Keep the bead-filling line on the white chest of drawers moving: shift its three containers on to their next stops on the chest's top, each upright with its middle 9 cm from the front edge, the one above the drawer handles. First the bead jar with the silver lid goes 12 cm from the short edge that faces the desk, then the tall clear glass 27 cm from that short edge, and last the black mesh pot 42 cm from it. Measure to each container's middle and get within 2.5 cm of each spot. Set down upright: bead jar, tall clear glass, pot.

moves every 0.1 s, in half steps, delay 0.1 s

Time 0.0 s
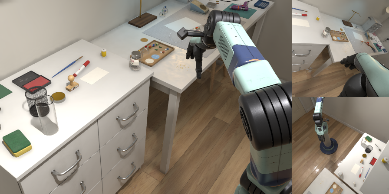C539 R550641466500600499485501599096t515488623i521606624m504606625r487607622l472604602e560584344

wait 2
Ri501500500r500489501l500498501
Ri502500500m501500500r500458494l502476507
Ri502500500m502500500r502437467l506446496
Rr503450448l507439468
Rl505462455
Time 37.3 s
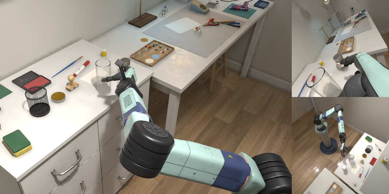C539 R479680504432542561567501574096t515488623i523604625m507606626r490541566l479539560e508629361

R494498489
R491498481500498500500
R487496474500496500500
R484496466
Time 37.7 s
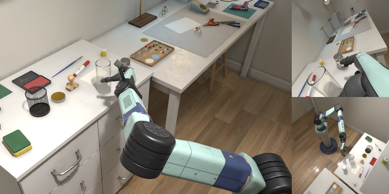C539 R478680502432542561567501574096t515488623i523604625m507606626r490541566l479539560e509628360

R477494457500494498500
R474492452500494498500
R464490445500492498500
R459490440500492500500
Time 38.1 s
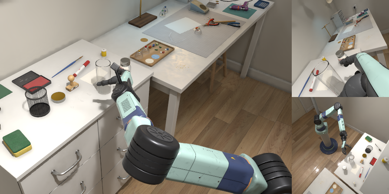C539 R475679495431542558565501576096t515488623i523604625m507606626r490541566l479539560e511626356

R451492435500490500500e522478462
R446496434498490500500e520478464
R440496433498490498500
R434496434498488498500
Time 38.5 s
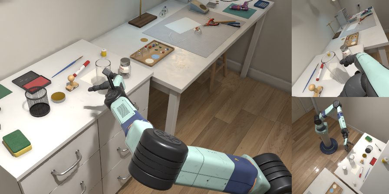C539 R467678484428542555561501579096t515488623i523604625m507606626r490541566l479539560e514622349

R424498436500488498500
R417502439500488498500
R412508446500488500500
R411512454500488500500
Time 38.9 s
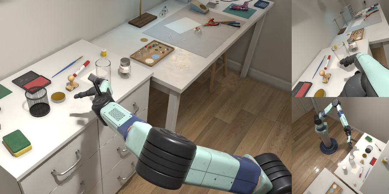C539 R454678474425544549555501583096t515488623i523604625m507606626r490541566l479539560e517618347

R411516464500488500500
R413520476500490498500
R415524488498490498500
R420524497498490498500
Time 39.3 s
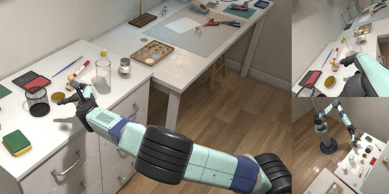C539 R439680468422544545550501586096t515488623i523604625m507606626r490541566l479539560e517618349

R430526504498490500500
R439524508500492500500
R449522513500494500500
R458520513500494500500
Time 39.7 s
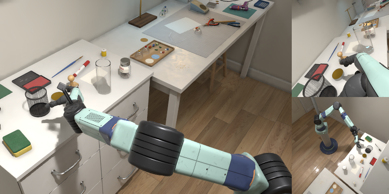C539 R428684468420545541546501589096t515488623i523604625m507606626r490541566l479539560e513622356

R470516513
R478514512500496500500
R485508509
R489504506500498500500
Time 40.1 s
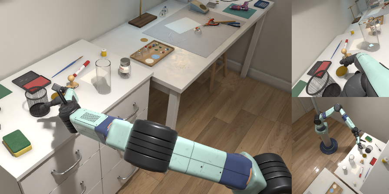C539 R422687471419545539544501590096t515488623i523604625m507606626r490541566l479539560e510625360

hold
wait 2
R498502500
R494502501
R489506504
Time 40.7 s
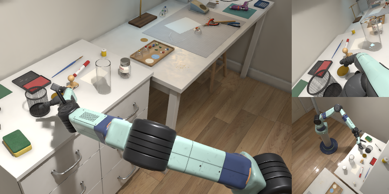C539 R421687471419545538543501590096t515488623i523604625m507606626r490541566l479539560e510626362

R483508509
R478514512
R472516517
R465520518
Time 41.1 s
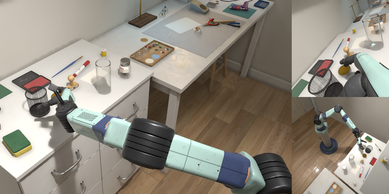C539 R419689472419545538543501590096t515488623i523604625m507606626r490541566l479539560e509627364

R461520519
R459522521
R459520519
R461520521
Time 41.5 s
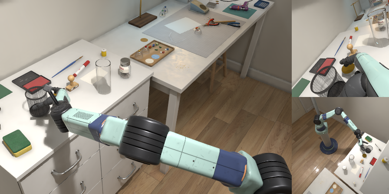C539 R413692475419545538543501590096t515488623i523604625m507606626r490541566l479539560e507632370

R465518520
R470518517
R476514514e491532520
R481512507
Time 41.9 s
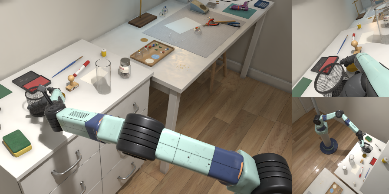C539 R407695479419545538543501590096t515488623i523604625m507606626r490541566l479539560e505637377

R489508506e492522499
hold
hold
hold
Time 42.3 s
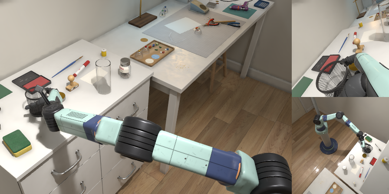C539 R405697480419545538543501590096t515488623i523604625m507606626r490541566l479539560e504641378

hold
Rt500504501i500495500m500495499
Ri500495500
Rt500504501i501497500m500495500
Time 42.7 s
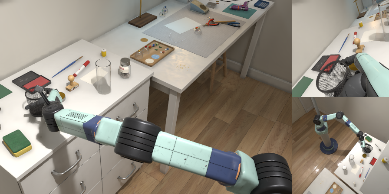C539 R405697480419545538543501590096t515490624i523599626m507603625r490541566l479539560e504641378

Rt500506500i501506498m500494500
Rt500506500m500494500
Rt500505500i500508498m500494500
Rt500505500m500494500
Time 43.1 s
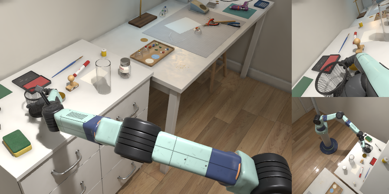C539 R405697480419545538543501590085t515497624i524599627m507596625r490541566l479539560e504641378

Rt500506500m500494500
Rm500495500
Rt500501500m500499500
Rt500507501i500497501m500496500r500500499l500500499
Rt501513501i500494502m500494500r500500497l500500497
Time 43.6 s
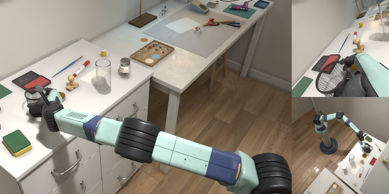C539 R405697480419545538543501590082t515501624i524603625m507592625r490541566l479539560e504641378

Rt501516501i500493502m500492500l501500497
Rt500513500r500500497
Rm500490499r500500497l501501497
Rt500512500m500489499
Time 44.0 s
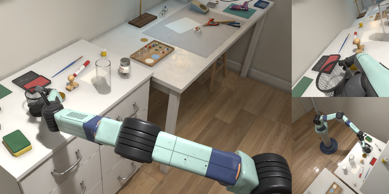C539 R405697480419545538543501590076t515504625i523597627m507593625r490540562l479539557e504641378

Rr500500497l500500498
Rr500501497l500500498
hold
hold
R498498500r500501498l500501499
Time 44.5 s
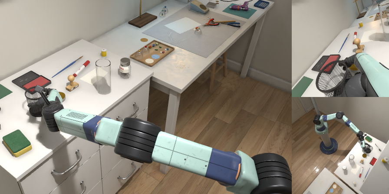C539 R405697480419545538543501590076t515504625i524597627m507592625r490541558l479540553e504641378

R498494500
R498490500
R500486500r499501499l500501499
R502480500
R504476499
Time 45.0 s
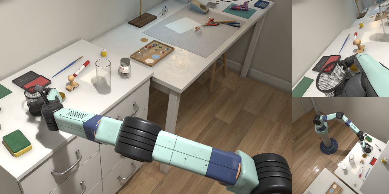C539 R404696480419545538543501590076t515504625i523597627m507592625r490542557l479541552e504640378

R506470497
R510466496
R517462495
R527466493
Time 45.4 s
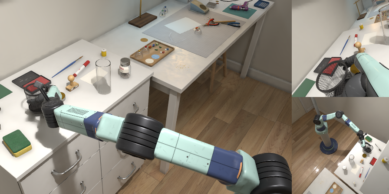C539 R405691479419545538543501590076t515504625i523597627m507592625r490543556l478541551e505637378

R539470493
R548480494500502500500
R556484497500504500500
R561490500
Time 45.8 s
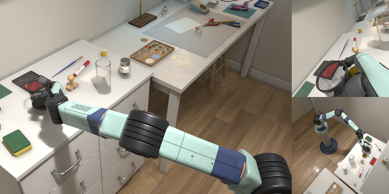C539 R411686478419545538543501590076t515504625i523597627m507592625r490543556l478541551e507631374

R565492503500506500500
R566496507
R566496509500506500500
R567500511500506500500
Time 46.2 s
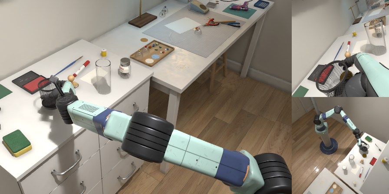C539 R421685479420545540546501589076t515504625i523597627m507592625r490543556l478541551e509626367

R567504513500506500500
R565504515500506500500
R562506518
R558508519500504500500
